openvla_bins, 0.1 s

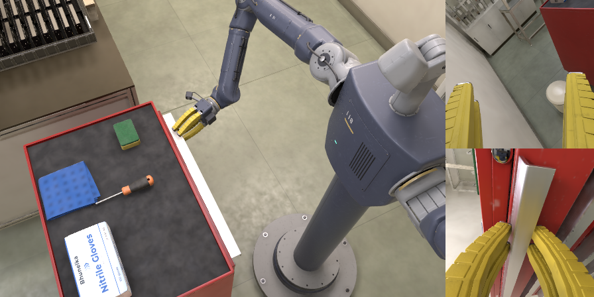R -161 -50 1416, -74 65 -19, 13 41 90, 22. L 410 519 731, -92 28 27, 8 -53 84, 110. Camera 2095, 1 -53 -85

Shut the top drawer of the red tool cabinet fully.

124 129 127 128 128 128 4 128 128 128 128 128 128 255
